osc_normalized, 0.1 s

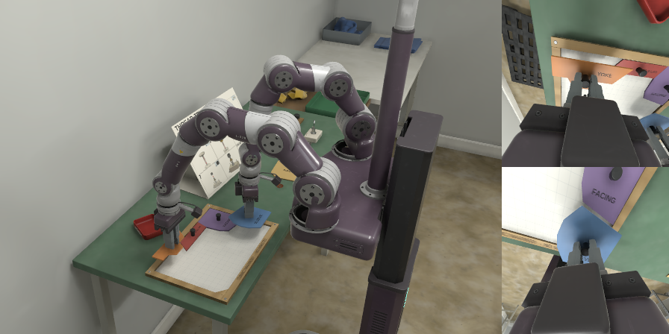R 338 -12 90, 0 0 -100, 51 -86 0, 17. L 485 229 91, 0 0 -100, -2 -100 0, 16. Base. Camera -226 1243 1122, 35 -78 -53, -91 -41 1

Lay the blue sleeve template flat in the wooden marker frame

[-0.005, 0.003, -0.041, 0.000, 0.000, 0.000, 0.99, -0.004, -0.003, -0.048, 0.000, 0.000, 0.000, 1.00, 0.000, 0.000, 0.000]
